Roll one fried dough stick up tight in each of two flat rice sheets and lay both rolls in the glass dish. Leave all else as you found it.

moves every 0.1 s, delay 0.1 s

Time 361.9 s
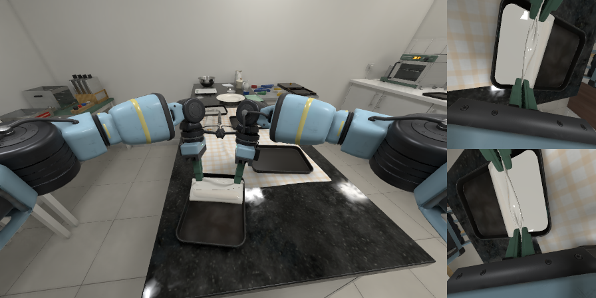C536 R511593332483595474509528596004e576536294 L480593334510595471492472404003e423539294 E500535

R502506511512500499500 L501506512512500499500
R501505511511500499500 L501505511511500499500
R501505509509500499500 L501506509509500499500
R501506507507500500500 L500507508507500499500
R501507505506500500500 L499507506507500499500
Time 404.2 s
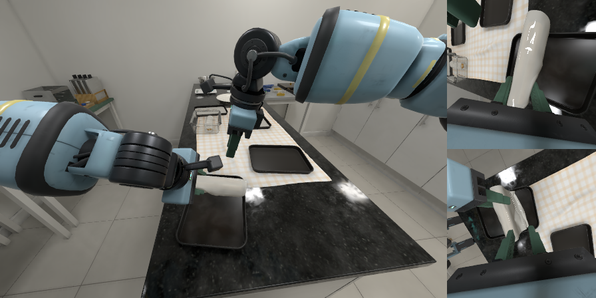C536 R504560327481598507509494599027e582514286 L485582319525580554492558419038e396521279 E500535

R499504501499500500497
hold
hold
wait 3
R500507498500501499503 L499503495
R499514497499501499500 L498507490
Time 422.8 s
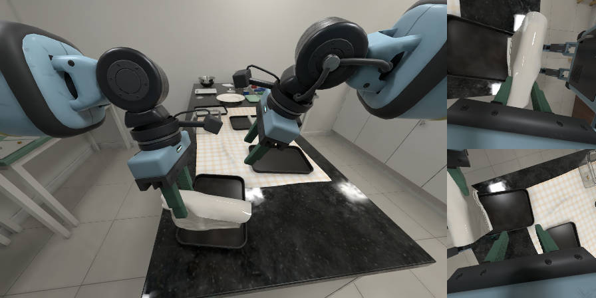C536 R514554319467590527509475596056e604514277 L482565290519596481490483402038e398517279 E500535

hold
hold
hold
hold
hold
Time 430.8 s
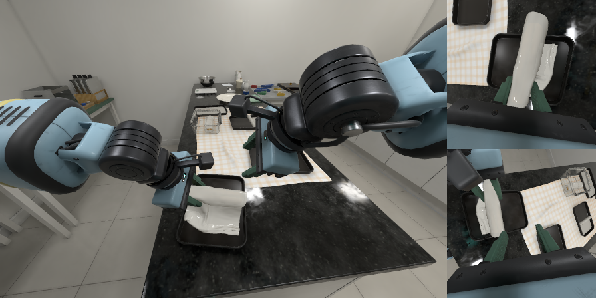C536 R513558315468581549508450587059e606512274 L484584311533589533489538408038e391524277 E500535

hold
R500504496503501499500 L501504505504500499500
R500508493505501499500 L502507510508501498500
R498510493506500499500 L501508512509500499500
R497512495506500499500 L500507512509500499500
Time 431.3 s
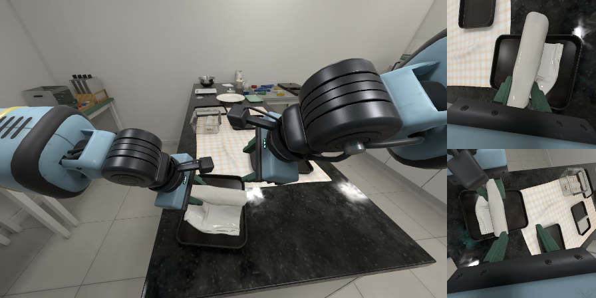C536 R513560313469579553508446584059e606511274 L485586314535585539489545411038e391526278 E500535

R498513496506500499500 L501506511509500499500
R499513496505500500500 L501505510508500499500e502503502
R499513496505500500500 L501505509507500499500
R498513497506500499500 L501506509507500499500
R497513499505500499500 L501507508506500499500
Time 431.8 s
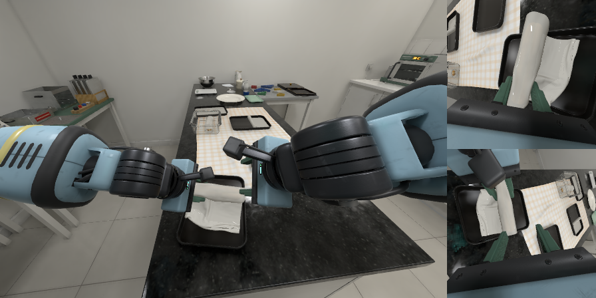C536 R512568311470573562508438578059e604513276 L485590320536578551490558419038e391529279 E500535

R496512500504500500500 L501506507506500499500
R498512500503500500500e495504504 L501505506505500500500
R499512500 L501504505505500500500
R499512501501500500500
R498513502502500500500
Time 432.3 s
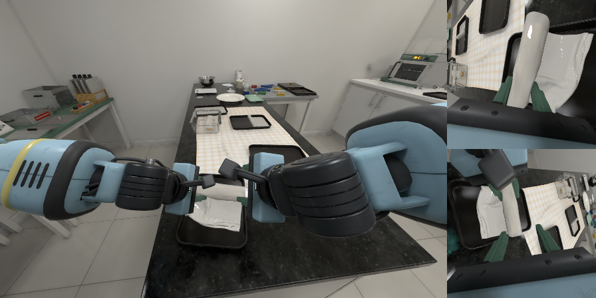C536 R511573311470569566507433574059e601515279 L486592323536572559490566425038e392533280 E500535

R497514503 L500500500
R496513504502500499500
R496514505
R496514505502500500500e493507507
R496514506
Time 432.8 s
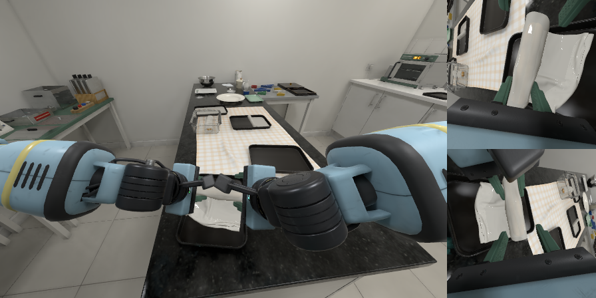C536 R509581313471567568507431572059e598520283 L486592323536572559490566425038e392533280 E500535

R496512506501500500500
R497508504
hold
hold
hold
R499503502499499500504
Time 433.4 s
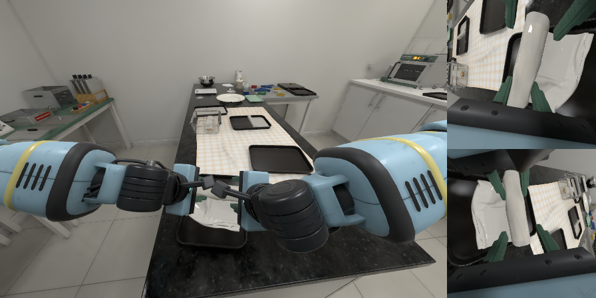C536 R507586315471566569507430571059e596524285 L486592323536572559490566425038e392534281 E500535

R498507505498499501500
R498508507498500501500
R498508507497500500500
R497507506497500500504
R497507506497500501504
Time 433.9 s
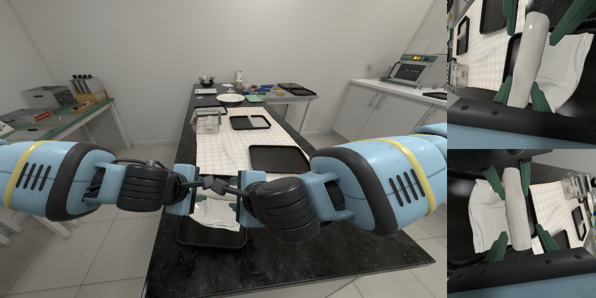C536 R506589318470569566507432573059e596526286 L486592323536572559490566425038e392533280 E500535

R497508506496500501500
R497507506496500500497
R498503505
R499501503499500500497
R500500501
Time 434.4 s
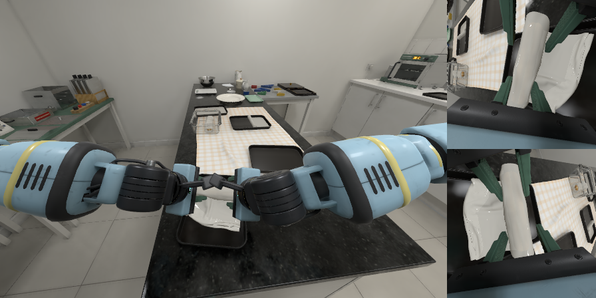C536 R505592321470572562507437577060e595528287 L486592323536572559490566425038e392533280 E500535

R500499500500500500497
hold
R500500500500500500497
hold
R500500500500500500497
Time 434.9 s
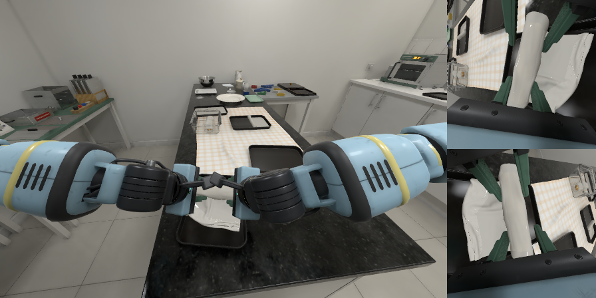C536 R505592321470572562507437577051e595528287 L486592323536572559490566425038e392534281 E500535

R500500500
R500500500501500500497
hold
R500500500500500500497
Re500496499
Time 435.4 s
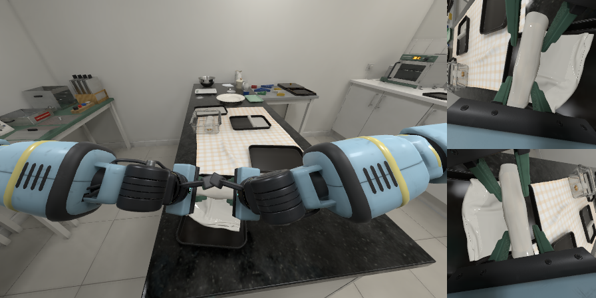C536 R505592321470572563507436577045e595528287 L486592323536572559490566425038e392534281 E500535

R500500500500500500497 Le501498500
hold
R500499501500500500497
hold
hold
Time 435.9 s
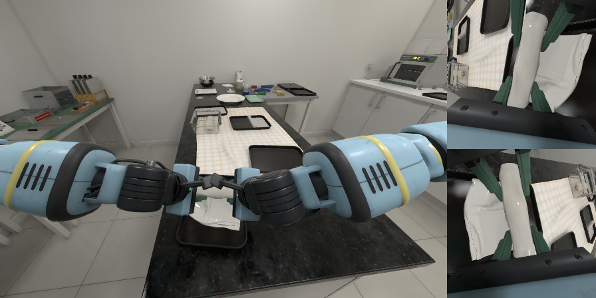C536 R505593321470572562507437577038e594527287 L486592323536572559491566425038e392533281 E500535

hold
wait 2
R500501501 L500501501
R500502502 L500502502
R500503503501500500500 L500504503501500500500
R500503503 L500504503
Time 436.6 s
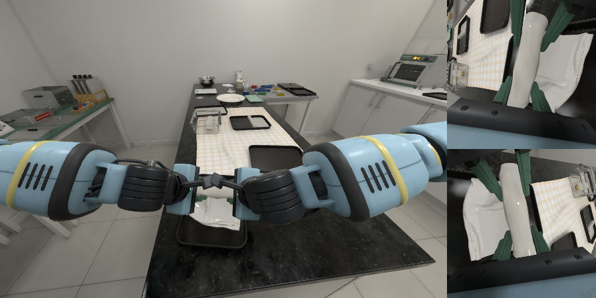C536 R505593321470572562507437577038e594528287 L486593324536572559491566425038e392534281 E500535

R500504503502500500500 L500504503502501500500
R501504502503500500500 L500504503502501500500
R501504502503500500500 L500505502503500500500
R501504503503500500500 L500504503504500500500
R500504503504500500500 L500504503504500500500
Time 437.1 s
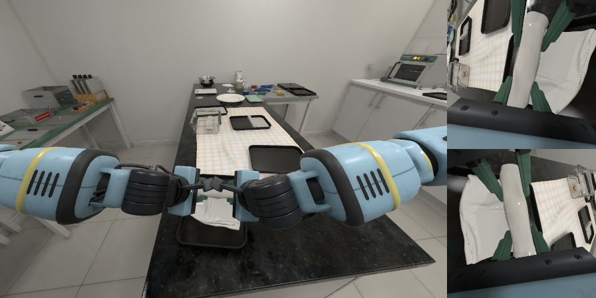C536 R505595323470570565507434575038e594530288 L486595325537570562491569428038e392536281 E500535

R500503502504500499500 L500504502505500500500
R500503501504500499500 L500504501506500500500
R500502501504500500500 L500503501505500500500
R500501501503500500500 L501502501503501500500
hold
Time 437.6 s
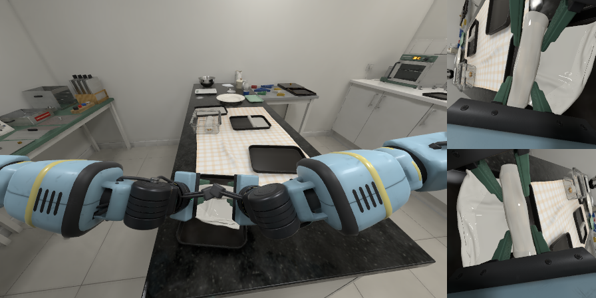C536 R505597324470565570506428570038e593533289 L486597327537564568492575434038e392541282 E500535

hold
hold
R500499502500500500512 L500501500499499499500
R500497502500500500514 L500501500498498498500
R502495497 L499500500499498498500
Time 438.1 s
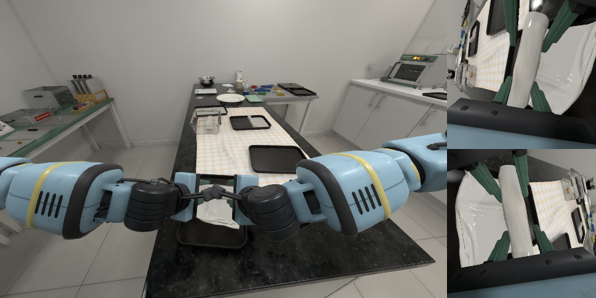C536 R505596325470564571506427568052e593533289 L486597327537563568493575434038e392541282 E500535

R504494491499500500500
R504493488496500501500 L500500500
R504494487491500501500
R503495492487500501500
R502496497484500501500e506485493
